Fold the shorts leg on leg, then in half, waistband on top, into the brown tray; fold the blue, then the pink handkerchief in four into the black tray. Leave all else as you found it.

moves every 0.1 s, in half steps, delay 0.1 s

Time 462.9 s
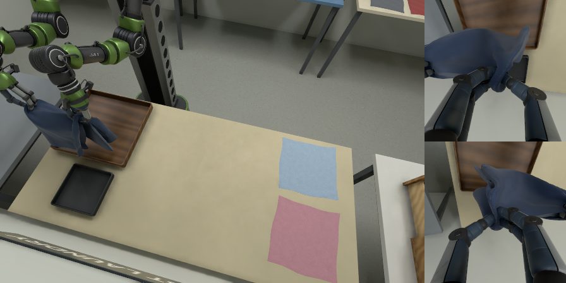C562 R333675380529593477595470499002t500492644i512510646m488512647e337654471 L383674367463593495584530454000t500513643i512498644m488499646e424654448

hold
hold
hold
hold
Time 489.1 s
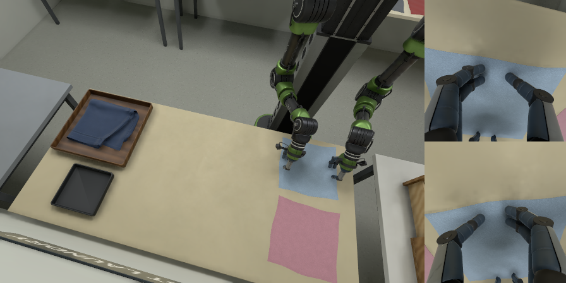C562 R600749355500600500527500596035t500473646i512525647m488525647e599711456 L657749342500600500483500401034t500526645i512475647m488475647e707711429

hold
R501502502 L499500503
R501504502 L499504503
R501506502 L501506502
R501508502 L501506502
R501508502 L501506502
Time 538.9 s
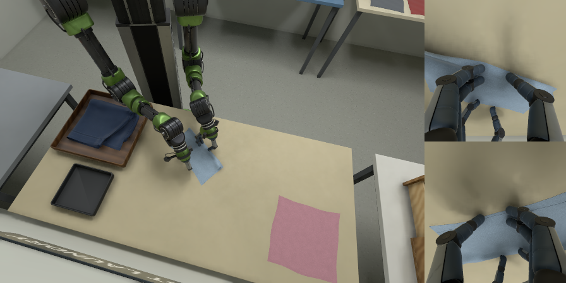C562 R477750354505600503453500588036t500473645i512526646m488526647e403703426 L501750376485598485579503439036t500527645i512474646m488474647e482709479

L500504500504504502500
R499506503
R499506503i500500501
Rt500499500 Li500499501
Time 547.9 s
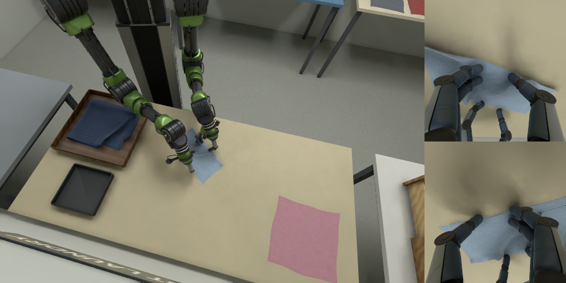C562 R480750351505600503453499588044t500470646i512531647m488530646e405702423 L501750376484598488578505437042t500531646i512471647m488471646e482709478

R506500494 Lt500498499
Ri500497500
hold
Lt500501500
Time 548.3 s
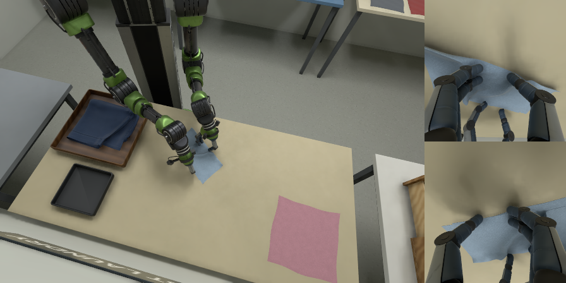C562 R481750350505600503453500588042t500470646i512527646m488530646e407701422 L501750376484598488578505437040t500529645i512471647m488471646e482709478

Ri500499500
hold
Ri500500499
R498496501t500509500i500495500m500492501 L498496501
R498492501t500511500m500489501 L498490501
R497488502500498500500t500505500m500490500 L498488501500504500500
R496488505t500505500i500496501 L497488499499508498500
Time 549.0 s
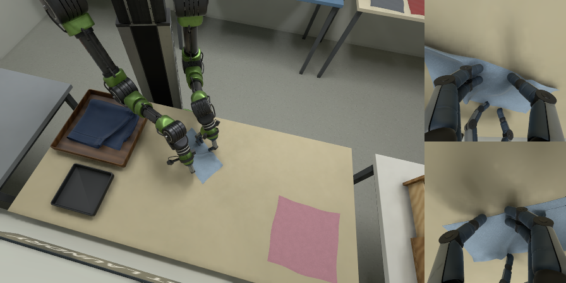C562 R481750350505600503453500588028t500478646i512523646m488522647e407701422 L501749376484598488578505437041t500530645i512471647m488471646e482709478

R495490511501496502500i500496500 L497490499501514497500
R495490515502496503500t500503499i500499499m500498499 L493488497501520494500
R495490518502494503500t500507498i500495499m500494499 L493486497503526493500
R494490520502494503500t500501500i500498500m500499500 L492486496502530492500
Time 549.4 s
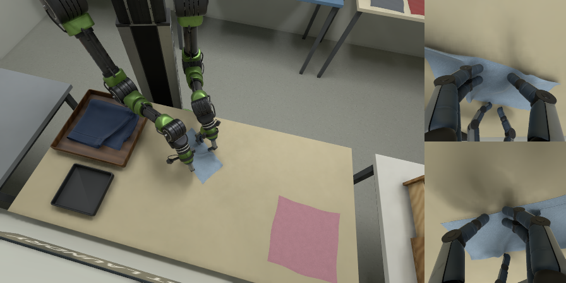C562 R481748351504600504451499587021t500481645i512520646m488518646e406701423 L501747376484598490572504431041t500530645i512471647m488471646e482710477

R493492522502492503500t500498501m500501501 L492490496502530492500
R493494522502492503500t500497501 L492492496502530492500
R493498522502492503500 L492496496503530493500
R493502522502494503500m500501500 L492498496503530493500
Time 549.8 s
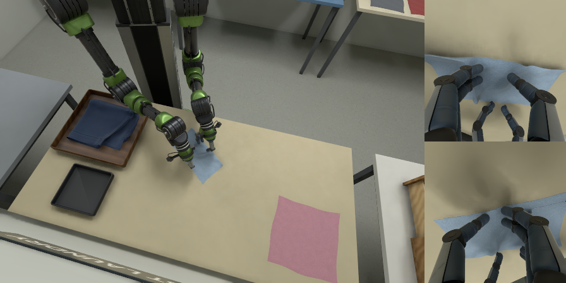C562 R480747355502600505447497585020t500481646i512518646m488517647e406702424 L500746375488599493560502420041t500530645i512471647m488471646e483710476

R492506520502494503500 L492502496503530493500
R493508519502494503500 L492504496502530492500
R493508519502494503500 L492506496502528492500
R495506515502494503500 L493504497501524494500
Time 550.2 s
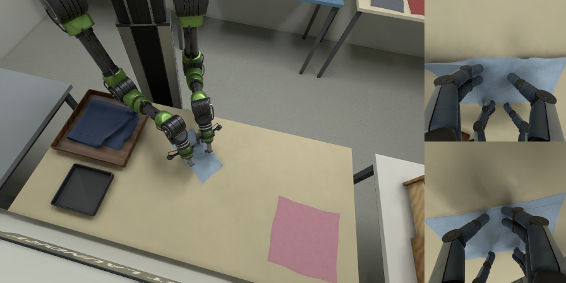C562 R479748358500600506444495583020t500481646i512518646m488518647e405702425 L499747374491600497545502411041t500530645i512471647m488471646e483710475

R496504512 L496504498501516497500
R497502507
L498500501
hold
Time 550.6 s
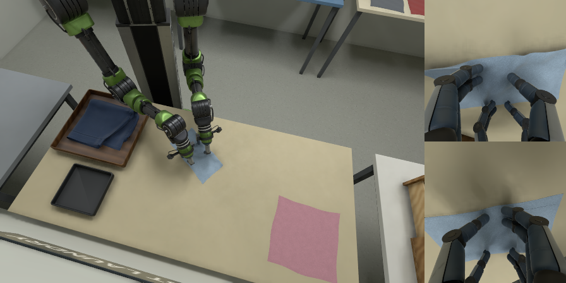C562 R478749359498600507443493582020t500481646i512518646m488518647e404703426 L498747373492600498537501407041t500530645i512471647m488471646e483710474

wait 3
R498500501
hold
R498502501
R499502503
R499504503
hold
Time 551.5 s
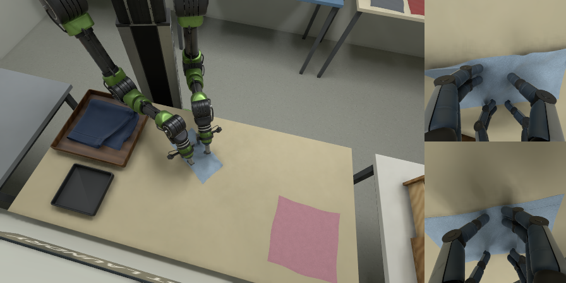C562 R478750359498600507443493582020t500481646i512518646m488518647e404703426 L498747373492600498537501407041t500530645i512471647m488471646e483710474

hold
Rt500495500i500504500m500504500
R498502501t500486500i500511500m500511500
Rt500484500
R501502497t500485500
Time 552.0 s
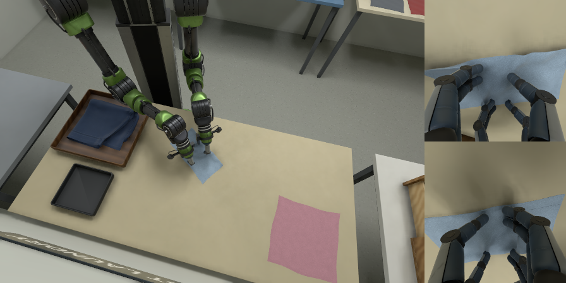C562 R478750359498600507443493582027t500478645i512522646m488522647e404703426 L498747373492600498537501407041t500530645i512471647m488471646e483710474

R502502496t500489500
R504502495
R504500495t500496501m500499500
R504502495t500505500i500496499m500495499
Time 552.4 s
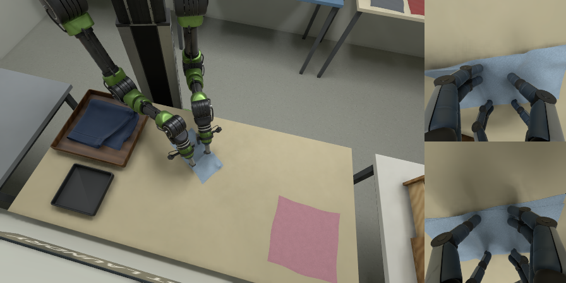C562 R479750359499600507443494582046t500466644i512529646m488528647e405703426 L498747373492600498537501407041t500530645i512471647m488471646e483710474

R504502495t500512498i500491498m500491498
R502502496t500517496i500488497m500488497
R502500496t500500501i500504501m500505501
R502498496t500493503
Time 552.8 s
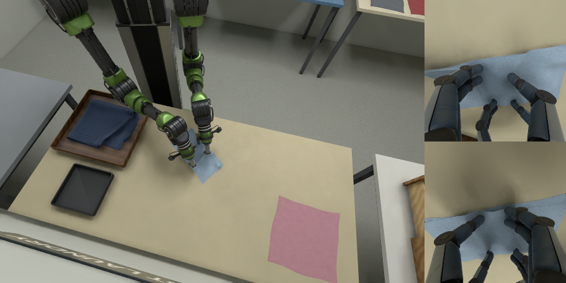C562 R480750358498600507443493582028t500476643i512521645m488520645e406702425 L498747373492600498537501407041t500530645i512471647m488471646e483710474

Ri500508502
R500502500t500494502
Rt500495501
Rt500495501
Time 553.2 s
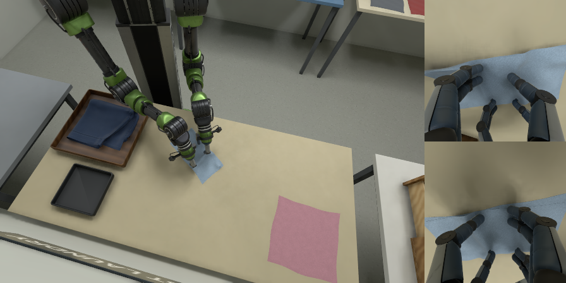C562 R480750357499600507443494582039t500472645i512528647m488529647e406702424 L498747374492600498537501407041t500530645i512471647m488471646e483710474

Rt500494501
Rt500494501
Rt500493501
hold
L498500501
R498504501499500498500 L497502502
R497504502498500497500 L495506503
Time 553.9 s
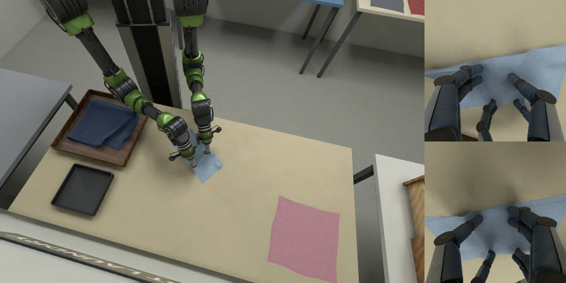C562 R480750357499600507443494582042t500470645i512528647m488529647e406702424 L498747373492600498537501407041t500530645i512471647m488471646e483710474

R497506502497500495500t500495502 L495508503
R495506503496500493500 L493508504
R497506502496500493500 L494508502
L494506502
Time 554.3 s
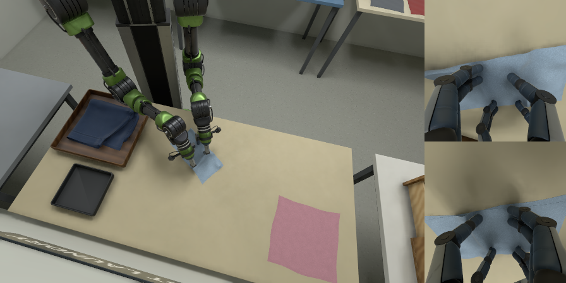C562 R480750357502600504442498582043t500469646i512528647m488529647e405703426 L497749374492600498537501407041t500530645i512471647m488471646e483710475

L497504499498500501500
hold
Rt500496500
hold
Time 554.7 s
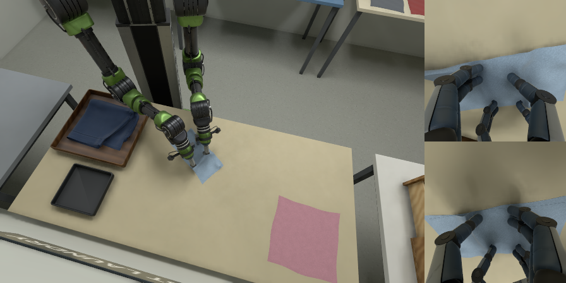C562 R480750357504600503442500582043t500469646i512529647m488529647e403703426 L497750374492600498537501407041t500530645i512471647m488471646e483710475

hold
R497506502 L499500503
L498502501
Rt500498501 L498506501
L498508501
R498508501 L498508501
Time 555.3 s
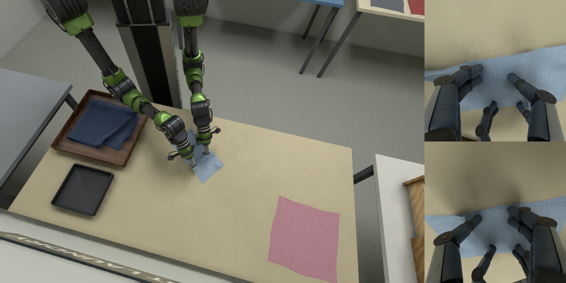C562 R480750357504600503442499582043t500468646i512529646m488529647e403703426 L497750374492600498537501407041t500530645i512471647m488471646e483710475

hold
Rt500499500i500501501
L498506501
Lt500500501
Rt500499500
hold
Lt500501500
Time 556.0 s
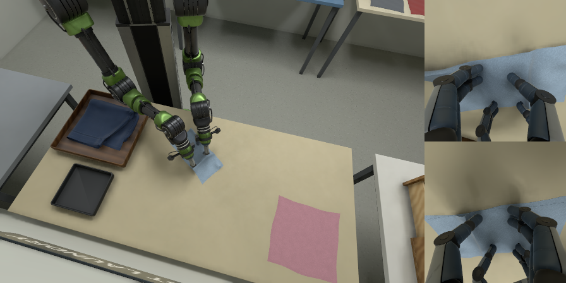C562 R480750357504600503442499582043t500469646i512529647m488529647e404703426 L497750374492600498537501407041t500530646i512471646m488471646e483710475

Rt500499500
Rt500500501 Li500499501
Rt500504500i500496500m500496500 Lt500496500i500503501m500504500
R498508501t500505500i500495500m500495500 L499506498i500504500m500505500
R499508498t500505500m500495500 L501506497t500495500
R502508496500500500500t500505500i500495500m500495500 L501506494t500495500i500505500m500505500
R501508494t500505500i500495500 L503506493
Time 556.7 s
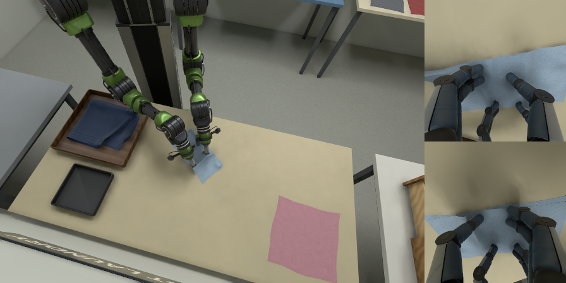C562 R480750357504600503442499582037t500472646i512528647m488525647e404703426 L497750374492600498537501407036t500527645i512472646m488475646e483710475

R503508493t500505500i500495500 L503508493t500499500i500500501m500500501
Ri500495500 L503508493t500490497i500509498m500507498
R502510496t500505498i500496499m500496499 L501506494500500500500t500481493i500518496m500515495
Rt500514495i500489497m500489497 Lt500478490i500522494m500518493
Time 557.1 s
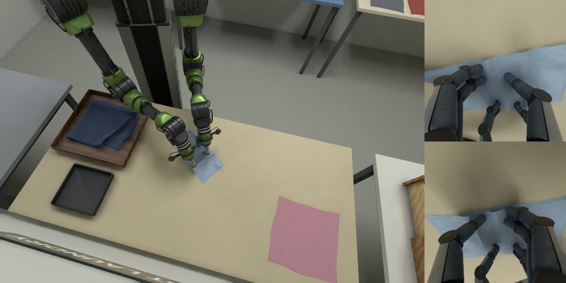C562 R481750356504600503442500582030t500476646i512525647m488521647e405703425 L497750373492600498537501407030t500522645i512471646m488478647e483710474

Rt500519492i500484495m500484494 Lt500486494i500516496m500512496
R500500500t500513495i500488497m500489496 L500500500500500500500t500515506i500494503m500489504
Rt500507498i500492499m500493498 Lt500522509i500489505m500484506
Rt500503500i500495500m500496500 Li500488505
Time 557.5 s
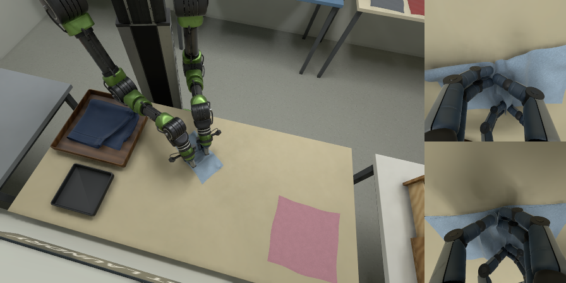C562 R481751356503600504442499582001t500493639i512513643m488508642e405702425 L498751372492600498537502407000t500507639i512488643m488490643e483710473

Rt500504500i500495500m500496500 L498500504t500509502i500489504m500494501
Rt500505499i500495499m500495499 Lt500506501i500490503
R498498501t500505499 Lt500504501m500501500
Rt500501500i500499500m500497500 Li500490503m500501500
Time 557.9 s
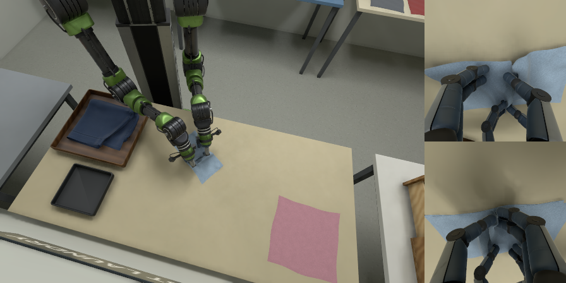C562 R481751356503600503442499582000t500493641i512510644m488507643e405702425 L498750372492600498537501407026t500523645i512481646m488478647e483710473

Rt500498502i500501501m500499501
Rt500497502i500502501m500500501 Lt500502501i500490503
Rt500497502i500502501m500501501 Li500490503
Rt500497502 Lt500501501
Rt500497502i500502502m500502501 Li500490503
Li500489503
Lt500501500
hold
Li500489502
R499500503496500498500 L497504507494500499500
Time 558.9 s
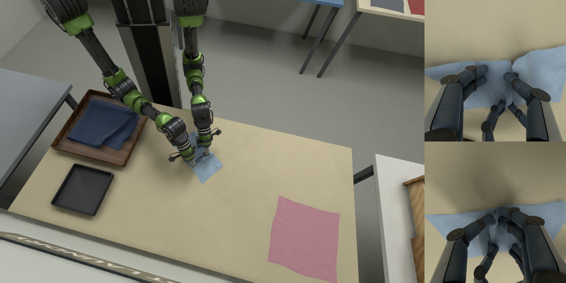C562 R481750356503600503442499582005t500488645i512512646m488509646e405702425 L498750372492600498537501407027t500523646i512480647m488478647e483710473

R498500504495500496500 L497502507491498497500t500501500
R498502504495500496500 L497500507491498497500t500500499
Lt500499500
Lt500499500
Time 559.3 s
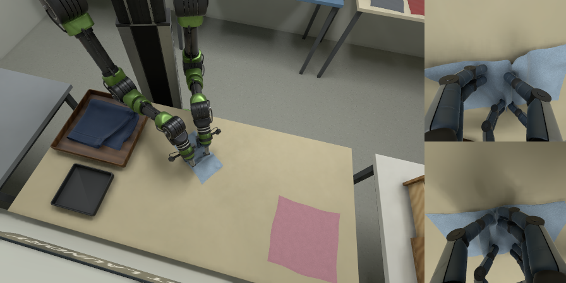C562 R481750356505600501442502582006t500488645i512512646m488509646e404703426 L498750372493600495538498407028t500523646i512477647m488478647e483710475

R498500501 Lt500499500i500493502
Li500494502
hold
L498504504i500495502
Li500496501
hold
Lt500501500m500499500
Rt500497501i500504501m500503501 L498502504t500508500i500487501m500493500
Rt500490501i500510501m500510501 Li500486501
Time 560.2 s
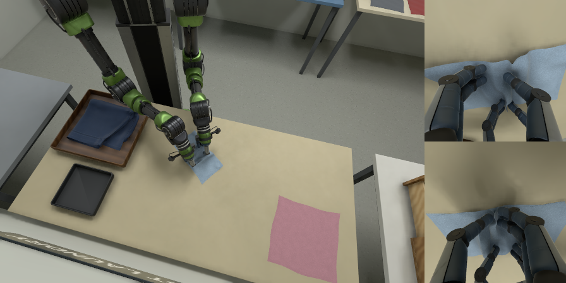C562 R481750356505600501442502582006t500488645i512512646m488509646e404703426 L498750372494600494538497408028t500522646i512477647m488478647e483710476

R498500504t500484501i500515501m500517501 L497502507i500486501m500494500
R496502505t500485500i500515501m500516500 L497502509i500489500
R494502506t500488500i500514501 L495502511
R494502506t500492499i500512501m500506500 L495500511
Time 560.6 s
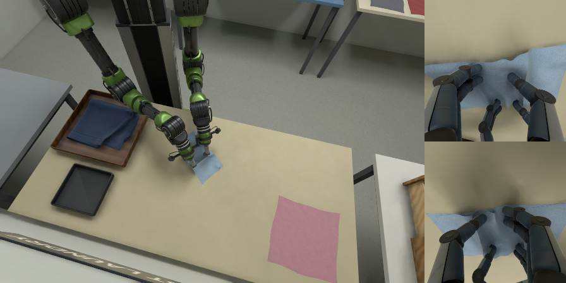C562 R481750356505600501442502582031t500474646i512522646m488523647e403703427 L498750372494600494538497408043t500530646i512469647m488471647e483710477

Rt500498500i500511501 L495500511i500495501
R494502506t500501500i500509501 L497500509i500497501
R496502508i500508501 L497502509t500497499i500501500m500503499
Rt500502500i500500501m500497500 L497502509t500493499i500504500m500506499
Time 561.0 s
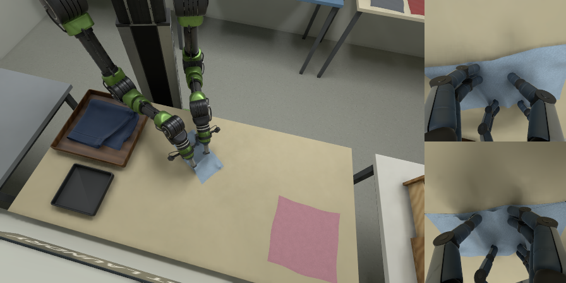C562 R481750356505600501442502582044t500469646i512529646m488529647e403704427 L497750374494600494538497408045t500530646i512466647m488471647e483709478

R496502508t500505499i500495500m500494499 L495500511t500492498i500505499m500507498
Rt500506499i500494500m500494499 Lt500503500i500503500m500498500
R496500505t500504499 L496500508t500506501
R498500504 Li500500501m500495501
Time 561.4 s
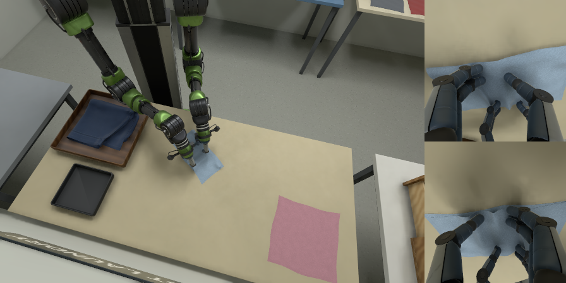C562 R480750357505600501442502582035t500473645i512527646m488524646e402704428 L497750375494600494538497408034t500524644i512471646m488476645e483709479

Rt500495501i500504501m500506501
Rt500495501i500505501 L498500504
Ri500506502 Li500498501
hold
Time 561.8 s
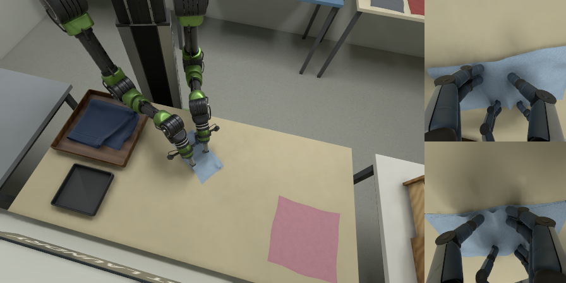C562 R480750358505600501442502582038t500471645i512526646m488527647e402704428 L496750376494600494538497408041t500530645i512473646m488472646e483709480

Ri500506502 Li500497501
Li500496501
Rt500496500i500510501m500504500 Li500499500
R497496502i500512501 L498496501t500495499i500503500m500503500
R497490502i500512501 L498490501t500497500i500501500
R497482502502500496500i500509501 L500488500499498498500t500494498i500504499m500505499
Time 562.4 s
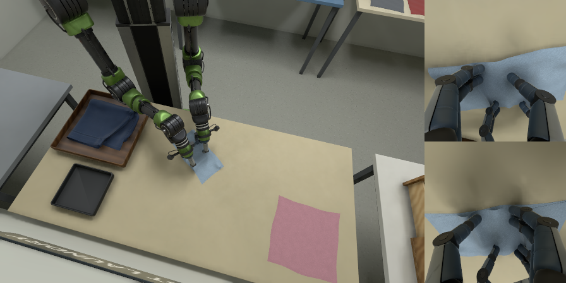C562 R480750358505600501442502582049t500467645i512533647m488532647e402704428 L496750376494600494538497408037t500528645i512475646m488473646e483709480

R498476501504500492500i500504500 L500488500501496497500t500500501i500500501m500501500
R498470501508500490500i500497499 L500488500503490498500t500501501i500499501
R496468501509500489500i500494499 L501488497503488498500
R496468501511500488500 L501488497503484498500i500499500
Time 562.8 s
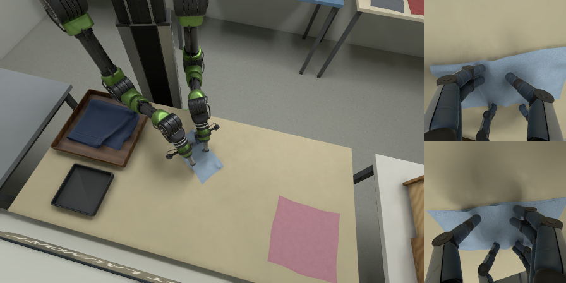C562 R480746358509600504442502582052t500466645i512537647m488532647e402704427 L496748376495600495541497409035t500527646i512475647m488475646e483709479

R496472501511500488500 L502492496503484498500
R496478501509500489500 L501498497505484497500
R496484501508500490500 L501502497505484497500
R498492501506500494500 L501508497505484497500
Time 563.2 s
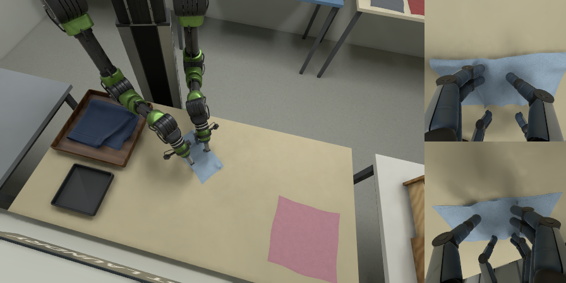C562 R479742358515598510443501582050t500466645i512534646m488532647e401704426 L497747375496600497549499413036t500527646i512474647m488475646e484710477

R498496501 L501510497504486495500
L501512497504488495500
L500510500503490498500
L500506500
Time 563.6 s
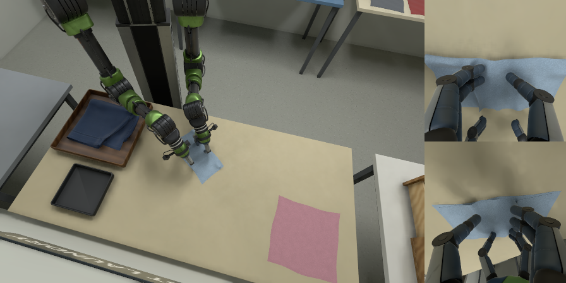C562 R479741358517598512443500582050t500466645i512534646m488532647e400704426 L497749374499600499555500417036t500527646i512474647m488475646e485710474

hold
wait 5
R498500504
hold
hold
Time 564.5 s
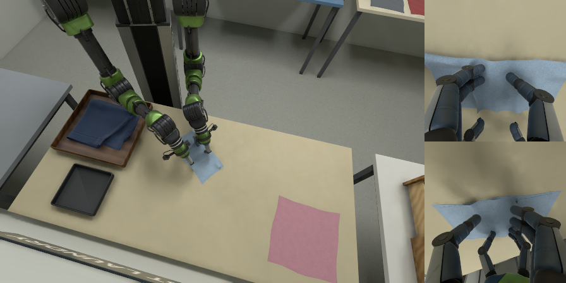C562 R479741358517598512443500582050t500466645i512534646m488532647e400704426 L497749374499600500557500418036t500527646i512474647m488475646e485710474

hold
hold
L499502503
L499504503
L499506503
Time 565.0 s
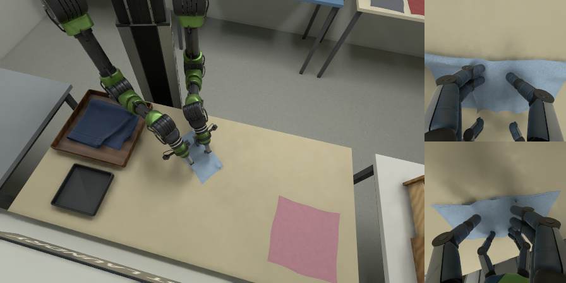C562 R479742358517598512443500582050t500466645i512534646m488532647e400704426 L498750374499600500557500418036t500527646i512474647m488475646e485710474

L498506501
L498508501
hold
L498506501
hold
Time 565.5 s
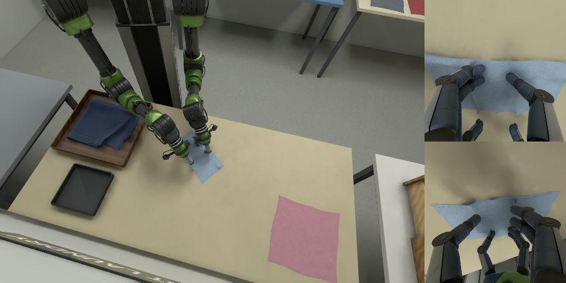C562 R479741358517598511443500582050t500466645i512534646m488532647e400704426 L498750374499600499557500418036t500527646i512474646m488475646e485710474

L498504501
hold
Lm500499501
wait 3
Lm500499500
L498504501501500502500
hold
hold
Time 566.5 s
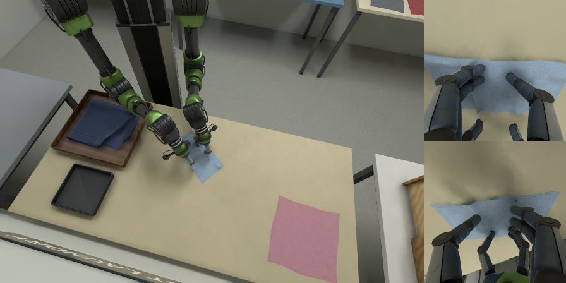C562 R479741358517598511443500582050t500466645i512534646m488532647e400704426 L498750374499600500557501418036t500527645i512474646m488474647e485710473

Lm500499500
Li500501501
hold
Lm500501500
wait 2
Lt500495500i500506500m500505500
hold
Lt500495500m500505500
Lt500495500i500506500m500505500
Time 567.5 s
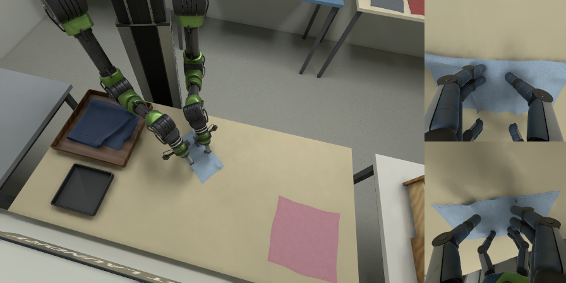C562 R479742358517598511443500582050t500466645i512534646m488532647e400704426 L497750374498600500557501418031t500525646i512476647m488477647e485710473

Lt500495500i500506500m500505500
Lt500494500i500506500m500505500
Lt500494500i500506500m500505500
Lt500494500i500506500m500505500
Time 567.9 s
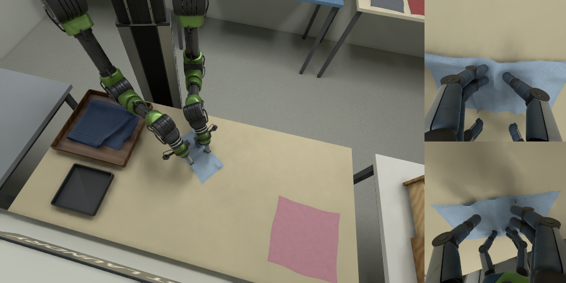C562 R479741358517598511443500582050t500466645i512534646m488532647e400704426 L497750374498600500557501418022t500520646i512480647m488483647e485710473

L499504503t500494500i500506500m500505500
Lt500493500i500501500m500505500
Lt500493499i500500499m500506499
Lt500493499m500506499
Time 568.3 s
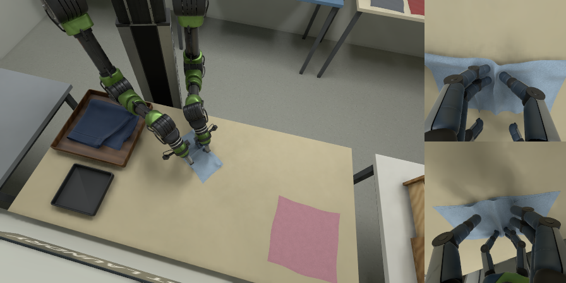C562 R479741358517598511443500582050t500466645i512534646m488532647e400704426 L497750374498600500557501418012t500515646i512483647m488488647e485710473

Lt500493500m500506500
Lt500496500m500505500
Lt500500499m500506499
Lt500490496i500506499m500507497
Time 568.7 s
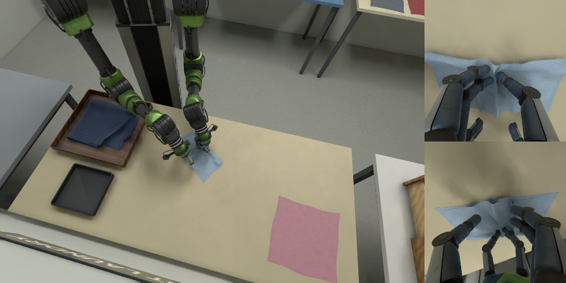C562 R479741358517598511443500582050t500466645i512534646m488532647e400704426 L498750374498600500557501418006t500510647i512483646m488491648e485710473

Lt500480490i500514495m500515493
Lt500472484i500521492m500521489
Lt500475484i500518492m500522489
Lt500476484
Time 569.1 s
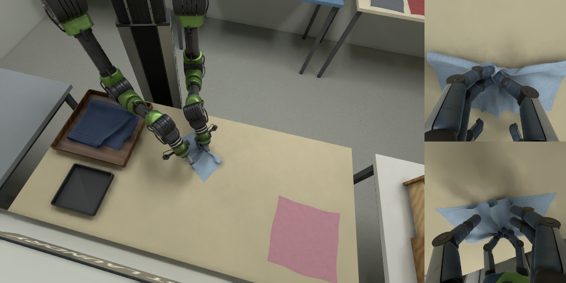C562 R479741358517598511443500582050t500466645i512534646m488532647e400704426 L497750374498600500557501418000t500504644i512491644m488493646e485710473

L500504500m500522489
L500506500
hold
L498504501
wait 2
L500496500
L501494502
L501490502
L502488503t500477485
